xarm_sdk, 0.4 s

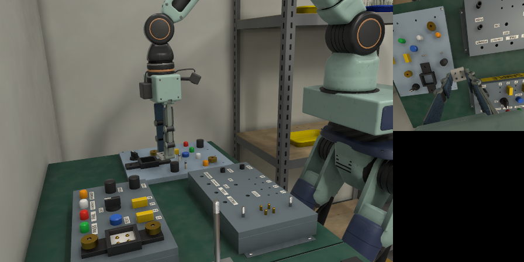R 539 -50 87, 0 0 -100, -12 99 0, 36. Base. Camera 713 704 348, -31 -91 -28, -94 33 -3
arm.set_servo_cartesian([539.0, -50.1, 86.7, 179.9, 0.2, -173.3])
arm.set_gripper_position(223)
base.move(0.0, 0.0, 0.0)

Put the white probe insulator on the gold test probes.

arm.set_servo_cartesian([497.3, 44.4, 103.6, 179.9, -0.2, -175.1])
arm.set_gripper_position(0)
base.move(-0.1, 0.1, 0.0)
